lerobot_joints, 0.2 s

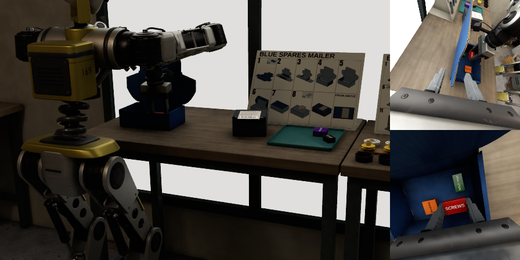R joints 93 21 -110 104 77 -69 85, 426 -44 56, 17 1 -98, 2 -100 0, 49. L joints 86 43 -82 71 127 -76 -62, 534 145 209, -5 -71 -70, -99 -2 10, 46. Torso joints 379. Base. Camera -1333 -1031 541, 87 41 -27, 42 -91 -3
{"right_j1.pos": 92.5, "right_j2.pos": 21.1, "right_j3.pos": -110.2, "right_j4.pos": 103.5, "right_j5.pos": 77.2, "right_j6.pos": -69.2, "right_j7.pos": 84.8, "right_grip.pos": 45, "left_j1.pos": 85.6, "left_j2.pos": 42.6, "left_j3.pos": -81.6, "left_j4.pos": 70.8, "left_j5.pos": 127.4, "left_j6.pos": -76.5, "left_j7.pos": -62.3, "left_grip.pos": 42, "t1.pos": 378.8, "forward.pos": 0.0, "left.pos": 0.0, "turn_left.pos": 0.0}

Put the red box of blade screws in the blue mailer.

{"right_j1.pos": 89.1, "right_j2.pos": 20.7, "right_j3.pos": -111.9, "right_j4.pos": 102.0, "right_j5.pos": 73.5, "right_j6.pos": -67.0, "right_j7.pos": 85.4, "right_grip.pos": 35, "left_j1.pos": 85.6, "left_j2.pos": 42.6, "left_j3.pos": -81.6, "left_j4.pos": 70.8, "left_j5.pos": 127.4, "left_j6.pos": -76.5, "left_j7.pos": -62.4, "left_grip.pos": 42, "t1.pos": 378.9, "forward.pos": 0.0, "left.pos": 0.0, "turn_left.pos": 0.0}
